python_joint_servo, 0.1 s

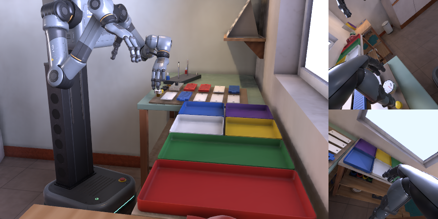R joints 11 18 -3 143 14 -115 20, 453 -247 1042, 0 0 -100, 100 0 0, 96, tips 17 -13 122, 29 106 123, 6 107 125, -18 107 121. L joints 9 41 -33 132 52 -74 -17, 417 76 870, 0 2 -100, -32 95 2, 70, tips 17 -4 125, 28 -90 125, 6 -90 125, -13 -40 67. Torso joints 666. Base. Camera 1195 -1297 1198, -46 85 -28, 88 48 0
right.servo_j([0.199, 0.314, -0.051, 2.502, 0.252, -2.009, 0.346])
right.gripper.move(0.096)
right.move_thumb(0.017, -0.013, 0.122)
right.move_index(0.029, 0.106, 0.123)
right.move_middle(0.006, 0.107, 0.125)
right.move_ring(-0.018, 0.107, 0.121)
left.servo_j([0.152, 0.718, -0.568, 2.296, 0.907, -1.295, -0.298])
left.gripper.move(0.070)
left.move_thumb(0.017, -0.004, 0.125)
left.move_index(0.028, -0.090, 0.125)
left.move_middle(0.006, -0.090, 0.125)
left.move_ring(-0.013, -0.040, 0.067)
torso.move(0.666)
base.move(0.000, 0.000, 0.000)

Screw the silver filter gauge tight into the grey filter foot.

left.servo_j([0.151, 0.723, -0.558, 2.302, 0.928, -1.297, -0.307])
left.gripper.move(0.058)
left.move_thumb(0.017, -0.007, 0.123)
left.move_index(0.027, -0.079, 0.125)
left.move_middle(0.006, -0.079, 0.125)
left.move_ring(-0.013, -0.040, 0.066)
